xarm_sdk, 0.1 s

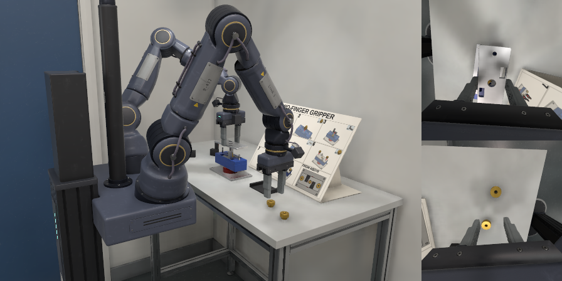R 362 -295 913, 0 1 -100, -99 -13 0, 47. L 445 77 975, 0 0 -100, 99 11 0, 55. Base. Camera -314 -1079 1326, 49 84 -24, 87 -50 0
right.set_servo_cartesian([361.5, -295.1, 912.7, -179.9, 0.3, -82.5])
right.set_gripper_position(366)
left.set_servo_cartesian([445.2, 76.5, 975.2, 180.0, 0.0, 96.3])
left.set_gripper_position(428)
base.move(0.0, 0.0, 0.0)

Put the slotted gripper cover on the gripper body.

right.set_servo_cartesian([354.2, -344.1, 897.9, -180.3, 0.0, -81.0])
left.set_servo_cartesian([435.5, 61.1, 970.6, 180.0, 0.0, 91.3])
left.set_gripper_position(351)
base.move(0.1, 0.0, 0.0)
